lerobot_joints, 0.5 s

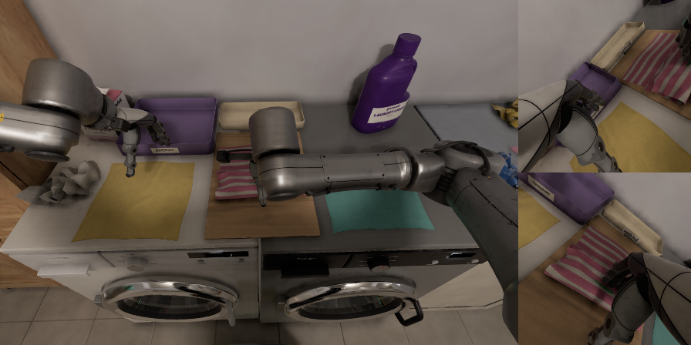R joints 61 32 -68 128 44 -103 95, 510 -1 64, -20 0 -98, 98 5 -20, 81, tips 11 2 134, 25 99 136, 6 100 135, -11 100 131. L joints 106 81 -124 135 51 -41 76, 550 259 133, -10 3 -99, -95 29 11, 104, tips 9 10 133, 25 -113 135, 7 -112 136, -11 -113 131. Torso joints 706. Base. Head 0 49. Camera 134 1 552, 66 0 -75, 0 -100 0
{"right_j1.pos": 60.9, "right_j2.pos": 32.4, "right_j3.pos": -68.2, "right_j4.pos": 128.3, "right_j5.pos": 43.9, "right_j6.pos": -102.9, "right_j7.pos": 94.8, "right_grip.pos": 78, "right_thumb_x.pos": 10.7, "right_thumb_y.pos": 2.3, "right_thumb_z.pos": 133.7, "right_index_x.pos": 24.8, "right_index_y.pos": 98.9, "right_index_z.pos": 136.0, "right_middle_x.pos": 6.4, "right_middle_y.pos": 99.7, "right_middle_z.pos": 135.3, "right_ring_x.pos": -11.3, "right_ring_y.pos": 99.8, "right_ring_z.pos": 131.3, "left_j1.pos": 106.3, "left_j2.pos": 81.4, "left_j3.pos": -124.0, "left_j4.pos": 135.3, "left_j5.pos": 50.6, "left_j6.pos": -40.6, "left_j7.pos": 75.9, "left_grip.pos": 100, "left_thumb_x.pos": 8.8, "left_thumb_y.pos": 9.7, "left_thumb_z.pos": 133.2, "left_index_x.pos": 25.1, "left_index_y.pos": -112.7, "left_index_z.pos": 134.6, "left_middle_x.pos": 6.7, "left_middle_y.pos": -112.2, "left_middle_z.pos": 135.7, "left_ring_x.pos": -11.5, "left_ring_y.pos": -113.2, "left_ring_z.pos": 131.4, "t1.pos": 706.0, "forward.pos": 0.0, "left.pos": 0.0, "turn_left.pos": 0.0, "pan.pos": 0.0, "tilt.pos": 48.8}

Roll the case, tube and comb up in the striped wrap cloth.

{"right_j1.pos": 64.1, "right_j2.pos": 33.3, "right_j3.pos": -67.3, "right_j4.pos": 123.1, "right_j5.pos": 45.7, "right_j6.pos": -99.3, "right_j7.pos": 91.3, "right_grip.pos": 82, "right_thumb_x.pos": 10.6, "right_thumb_y.pos": -0.2, "right_thumb_z.pos": 133.4, "right_index_x.pos": 24.8, "right_index_y.pos": 101.3, "right_index_z.pos": 135.7, "right_middle_x.pos": 6.4, "right_middle_y.pos": 101.9, "right_middle_z.pos": 135.3, "right_ring_x.pos": -11.3, "right_ring_y.pos": 102.0, "right_ring_z.pos": 131.3, "left_j1.pos": 106.4, "left_j2.pos": 81.4, "left_j3.pos": -123.9, "left_j4.pos": 135.3, "left_j5.pos": 50.7, "left_j6.pos": -40.6, "left_j7.pos": 75.9, "left_grip.pos": 100, "left_thumb_x.pos": 8.3, "left_thumb_y.pos": 9.4, "left_thumb_z.pos": 133.4, "left_index_x.pos": 25.0, "left_index_y.pos": -112.8, "left_index_z.pos": 134.6, "left_middle_x.pos": 6.6, "left_middle_y.pos": -112.4, "left_middle_z.pos": 135.6, "left_ring_x.pos": -11.4, "left_ring_y.pos": -113.3, "left_ring_z.pos": 131.4, "t1.pos": 705.8, "forward.pos": 0.0, "left.pos": 0.1, "turn_left.pos": 0.0, "pan.pos": 0.0, "tilt.pos": 48.8}
